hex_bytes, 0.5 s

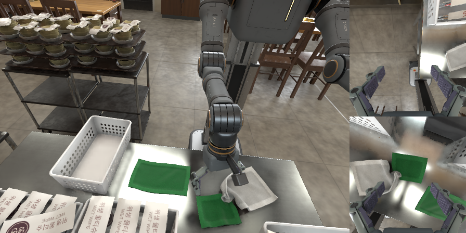R 147 493 267, 9 98 -18, -96 5 -26, 106. L 532 402 240, 0 100 0, -100 0 10, 106. Camera 570, 4 66 75, 100 -6 0

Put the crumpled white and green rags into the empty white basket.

89F61E87B7D87C86A60018007FC801800800800000
